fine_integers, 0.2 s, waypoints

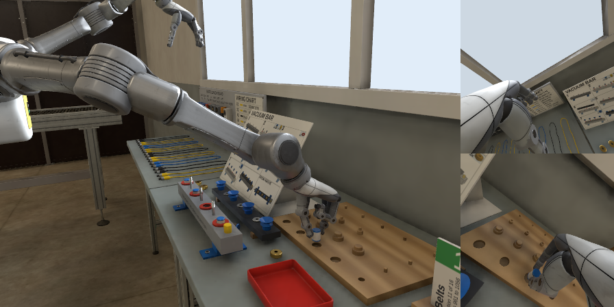R 638 -717 38, 0 0 -100, 98 -20 0, 7, tips 16 34 134, 17 65 135, 7 49 68, -12 46 60. L 674 -30 506, 0 0 -100, -100 0 0, 104, tips 9 10 133, 25 -112 135, 6 -113 135, -11 -113 131. Camera 85 -1242 415, 51 82 -24, 84 -54 -5
63782,-71707,3819,-24333,-19815,-51,669,1585,3403,13398,1691,6473,13548,736,4912,6764,-1160,4627,6030,67405,-2975,50559,22215,-22214,-47,10370,877,991,13309,2492,-11246,13485,649,-11256,13531,-1138,-11317,13131

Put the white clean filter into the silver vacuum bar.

63808,-71598,5035,-24328,-19818,-56,0,1663,4496,13044,1890,5376,13150,729,4827,6824,-1163,4629,6022,67388,-2954,50574,22216,-22213,-43,10370,877,991,13309,2492,-11246,13485,649,-11256,13531,-1138,-11317,13131
